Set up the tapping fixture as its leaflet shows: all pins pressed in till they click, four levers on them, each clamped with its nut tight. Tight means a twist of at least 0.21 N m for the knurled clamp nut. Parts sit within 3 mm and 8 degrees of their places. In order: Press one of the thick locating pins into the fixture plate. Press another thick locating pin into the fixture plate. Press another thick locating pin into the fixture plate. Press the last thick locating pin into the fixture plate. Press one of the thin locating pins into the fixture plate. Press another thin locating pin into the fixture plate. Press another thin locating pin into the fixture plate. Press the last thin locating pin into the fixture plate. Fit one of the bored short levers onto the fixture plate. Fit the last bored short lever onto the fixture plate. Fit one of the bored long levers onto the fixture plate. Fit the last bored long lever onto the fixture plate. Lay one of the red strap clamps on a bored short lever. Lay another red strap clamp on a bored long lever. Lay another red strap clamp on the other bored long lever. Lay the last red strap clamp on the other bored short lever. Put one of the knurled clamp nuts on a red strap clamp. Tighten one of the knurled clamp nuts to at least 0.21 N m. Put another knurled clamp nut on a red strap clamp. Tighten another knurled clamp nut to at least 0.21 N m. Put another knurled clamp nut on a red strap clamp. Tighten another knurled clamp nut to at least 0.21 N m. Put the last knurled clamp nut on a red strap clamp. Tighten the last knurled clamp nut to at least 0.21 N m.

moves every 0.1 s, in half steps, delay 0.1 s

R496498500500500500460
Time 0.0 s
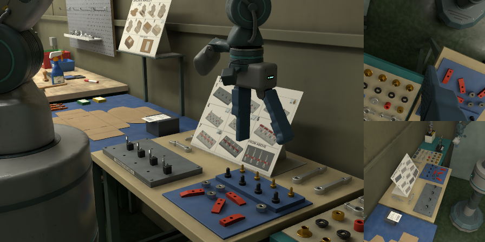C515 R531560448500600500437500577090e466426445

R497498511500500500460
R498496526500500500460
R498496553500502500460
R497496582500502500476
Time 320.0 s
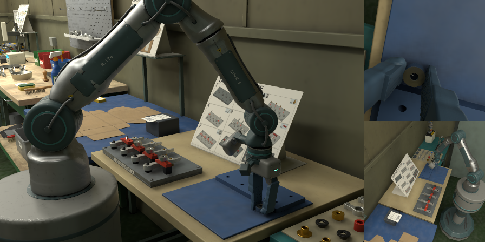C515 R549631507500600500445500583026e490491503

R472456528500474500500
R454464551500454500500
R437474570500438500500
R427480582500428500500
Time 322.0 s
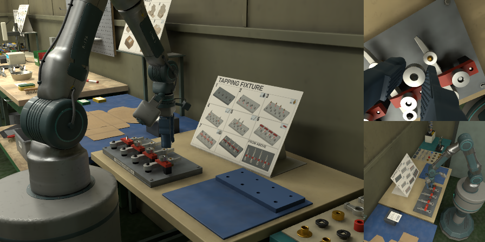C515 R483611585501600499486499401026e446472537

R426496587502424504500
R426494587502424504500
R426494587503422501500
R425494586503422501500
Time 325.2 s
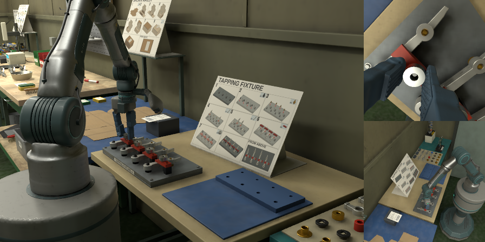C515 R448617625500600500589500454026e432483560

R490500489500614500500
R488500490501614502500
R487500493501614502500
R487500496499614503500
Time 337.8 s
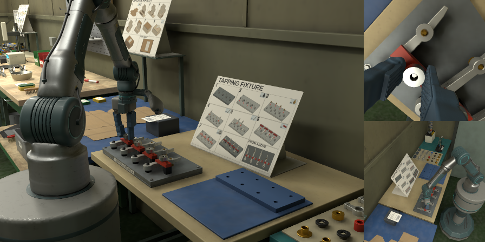C515 R448617625500600500590500456026e433483561

R500498496500502500500
hold
hold
R496498493500550500500
R492498488500600500500
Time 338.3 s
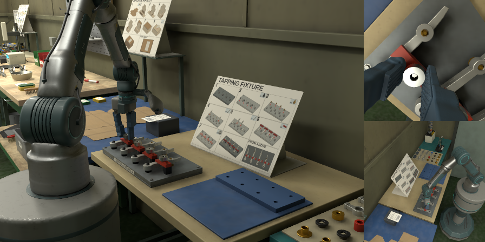C515 R447617625500600500584500446026e432483561

R489498488500624500500
R488498490499622503500
R487498493499622503500
R487498496501622502500
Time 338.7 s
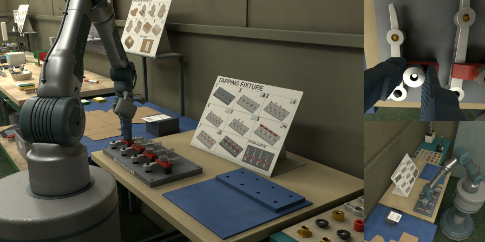C515 R445617623501600500521500402026e431482560

R486498498501624502500
R487498502501624502500
R488498504501622502500
R490498507501622502500
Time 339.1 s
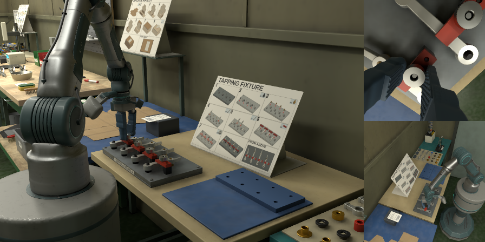C515 R443617624501600500436500423026e430482560

R493498508503622501500
R496498509503622501500
R498498510502624499500
R503498510502624499500
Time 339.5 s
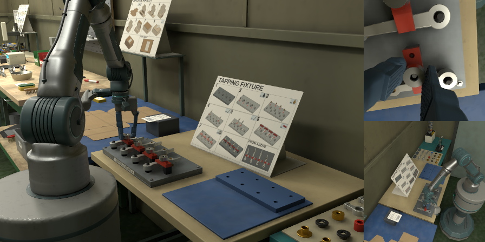C515 R441617626500600499400500501026e429483562

R505498509502622499500
R508498507502622499500
R510498506502624499500
R513498503501624497500
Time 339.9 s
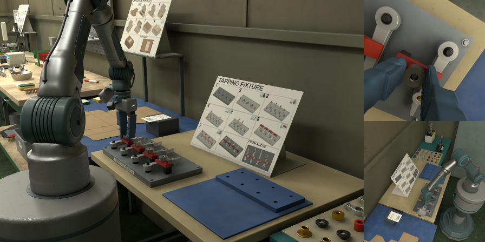C515 R443617629499600499439500579026e430485563

R513498500501622497500
R514498497501622497500
R512498494499622498500
R513498491499622498500
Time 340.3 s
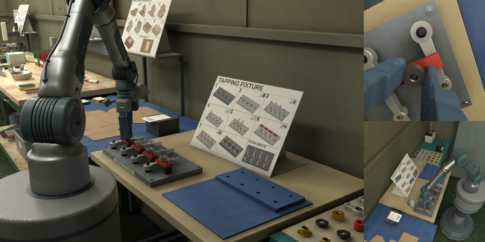C515 R446617630499600500534500594026e432485563

R512498487499622498500
R509498486499624498500
R507498483497624499500
R503498483497614499510
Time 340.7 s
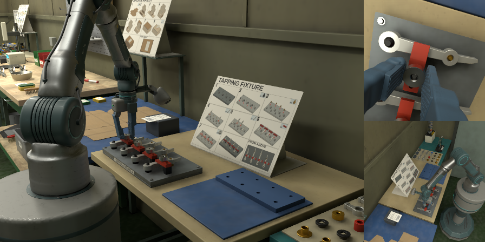C515 R448617628499600501591500542026e433485562

R501498488497572499509
hold
R500498496
hold
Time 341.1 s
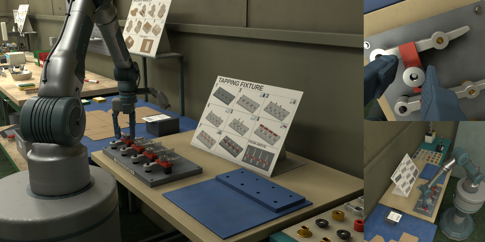C515 R448618626500600500600500499035e433484562

R499496498500500500500
hold
hold
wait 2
R502494504500450500500
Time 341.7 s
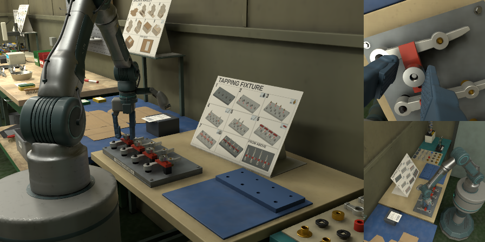C515 R448618626500600500600500500035e433484562

R503492510500400500500
R497494513500378500500
R491496514501376502500
R487498509501376502500
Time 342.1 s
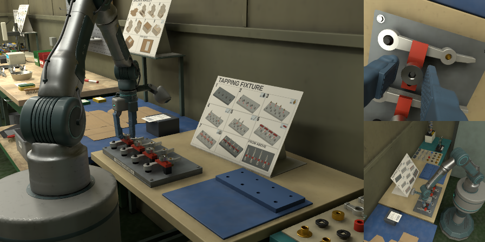C515 R448617629500600499578500563035e433485563

R485496506501378502500
R485496501503378501500
R484496499503378501500
R484498495501378502500
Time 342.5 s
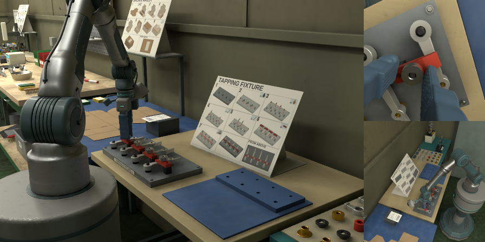C515 R445617630500600500499500600035e431485564

R482498491500378500500
R485498488500378500500
R487496484501378502500
R493496481499378503500
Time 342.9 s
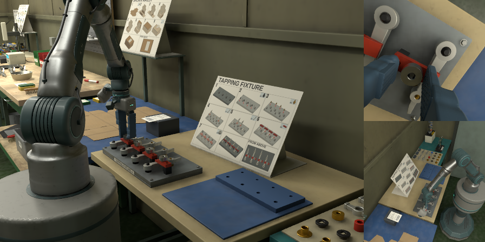C515 R441617629501600500421501562035e429484563

R496496479501378502500
R499498480500378500500
R502498481500378500500
R504498482498376501500
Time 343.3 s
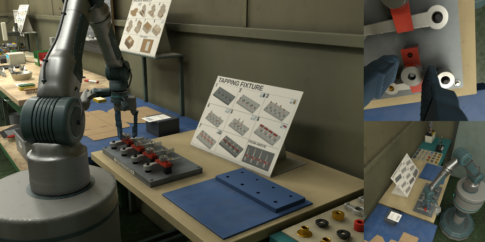C515 R441617625501600501403501478035e429483561

R509498482498376501500
R513496486500378500500
R516496487500378500500
R516496492500378500500
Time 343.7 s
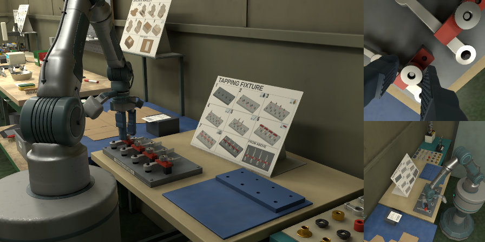C515 R443617623500600501457501410035e430482559

R516498496499378498500
R516498501499378498500
R515498503499378498500
R513498507500378500500
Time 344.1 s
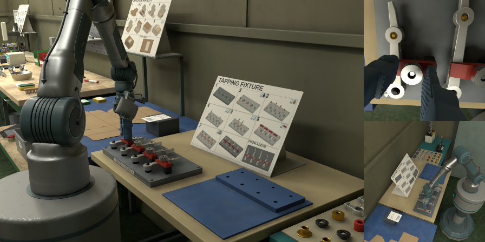C515 R446617623500600500544500410035e432482559

R508500512502386499465
R504500507502426499500
hold
hold
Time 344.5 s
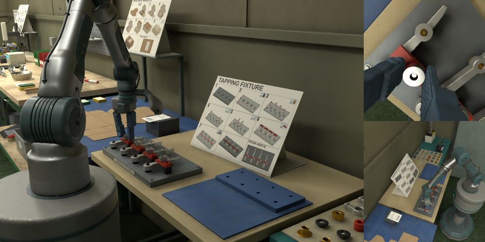C515 R448617625500600500590500456026e433483561

hold
hold
R495498491500550500500
R492498488500600500500
R489498488500622500500
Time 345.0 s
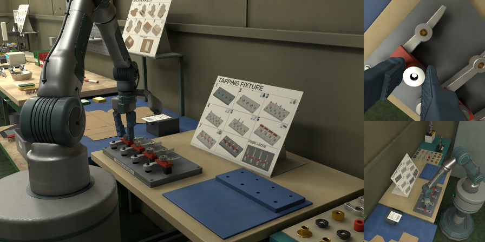C515 R447617625500600500584500445026e432483560

R487498488499622503500
R486498491499622503500
R487498496501624502500
R486498498501624502500
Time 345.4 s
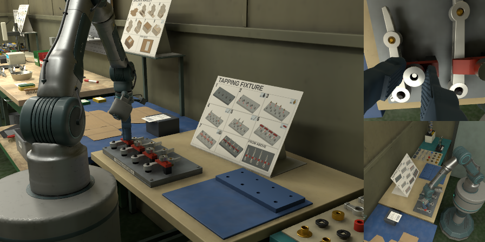C515 R445617623501600500510500400026e431482560

R487498500501622502500
R488498504501622502500
R489498505501622502500
R493498508503622501500
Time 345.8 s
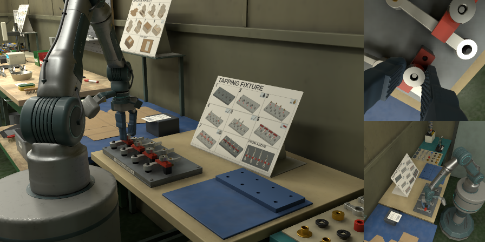C515 R442617624501600499428500430026e430483561

R496498509503622501500
R498498510502624499500
R503498510502624499500
R505498509502624499500
